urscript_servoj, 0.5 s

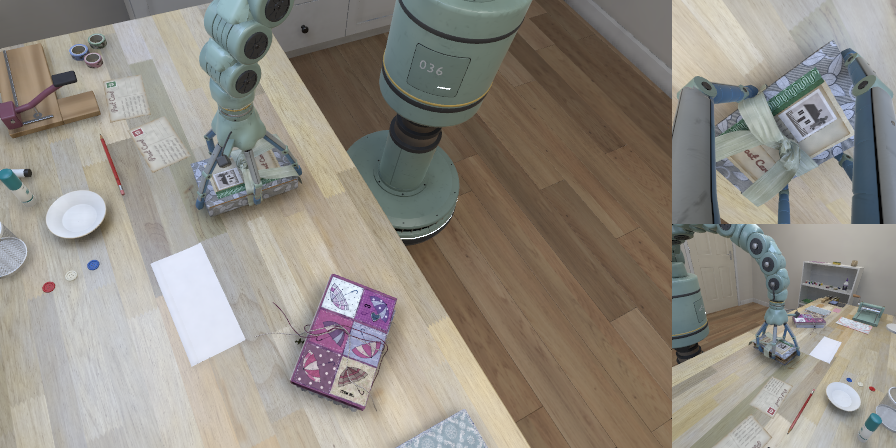R joints 44 25 -9 11 5 21 107, 529 -310 778, 0 -1 -100, -71 -70 1, 109, tips 0 -64 191, 108 -35 187, 35 48 192, -34 47 191, -105 -34 188. Torso joints 126. Camera 1029 -13 1574, -50 -9 -86, -32 95 8
servoj([0.7716, 0.4327, -0.1647, 0.1835, 0.0889, 0.3659, 1.8685])
rq_move(102)
set_thumb([0.000, -0.064, 0.191])
set_index([0.108, -0.035, 0.187])
set_middle([0.035, 0.048, 0.192])
set_ring([-0.034, 0.047, 0.191])
set_little([-0.105, -0.034, 0.188])
set_torso([0.126])

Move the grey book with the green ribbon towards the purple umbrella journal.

servoj([0.7706, 0.4368, -0.1621, 0.1878, 0.0897, 0.3538, 1.8638])
rq_move(123)
set_thumb([0.000, -0.010, 0.179])
set_index([0.102, -0.034, 0.189])
set_middle([0.011, 0.015, 0.184])
set_ring([-0.010, 0.014, 0.183])
set_little([-0.103, -0.033, 0.189])
